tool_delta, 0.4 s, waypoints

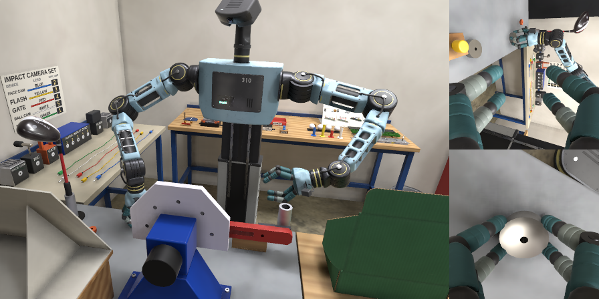R -298 694 905, 0 100 0, 95 0 30, 36, tips 19 -26 130, 19 26 131, -19 28 131, -19 -28 131. L 167 483 829, -94 31 13, -31 -95 8, 47, tips 19 31 131, 19 -32 131, -19 -31 131, -19 31 131. Base. Camera 1513, 2 39 92, 100 -4 0

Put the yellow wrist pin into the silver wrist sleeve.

R500500500500500500485t499509498i500486497m500485496r500514496 L497480528542465553499t500500500i500500500m500500500r500500500 B500500500
